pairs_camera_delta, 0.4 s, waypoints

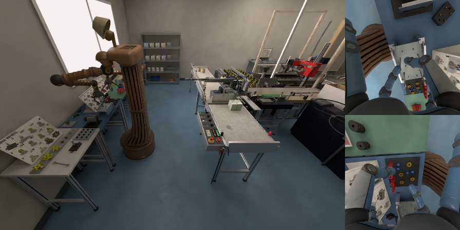R -1045 -434 2170, 0 82 57, 67 43 -61, 60, tips 0 -40 178, 146 0 157, 0 40 179, -146 0 157. L -994 -171 1781, -1 81 58, -83 32 -46, 18, tips 0 19 179, 144 0 159, 0 -19 178, -146 0 158. Base. Camera 1101, 0 -82 -58

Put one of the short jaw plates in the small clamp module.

R: position x=+0 y=+0 z=+1 grip=+1 thumb thumb_x=+0 thumb_y=+0 thumb_z=+0 index index_x=+0 index_y=+0 index_z=+0 middle middle_x=+0 middle_y=+0 middle_z=-1 ring ring_x=+0 ring_y=+0 ring_z=+0 | L: position x=-42 y=+61 z=-58 rotation rx=-0.6 ry=-24.5 rz=-17.6 grip=+1 thumb thumb_x=+0 thumb_y=+0 thumb_z=+0 index index_x=+2 index_y=+0 index_z=-2 middle middle_x=+0 middle_y=+0 middle_z=+0 ring ring_x=+0 ring_y=+0 ring_z=+0 | base forward=+0 left=+0 turn_left=+0.0
